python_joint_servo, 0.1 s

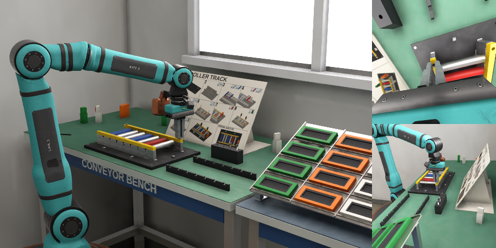R joints 3 -13 118 0 75 -107, 515 -24 901, -1 0 -100, -97 -24 1, 8. Base. Camera -496 -1936 1508, 46 85 -25, 88 -48 -1
arm.servo_j([0.052, -0.222, 2.065, -0.001, 1.302, -1.863])
arm.gripper.move(0.008)
base.move(0.000, 0.000, 0.000)

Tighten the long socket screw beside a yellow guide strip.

arm.servo_j([0.049, -0.224, 2.067, -0.004, 1.296, -1.259])
arm.gripper.move(0.000)
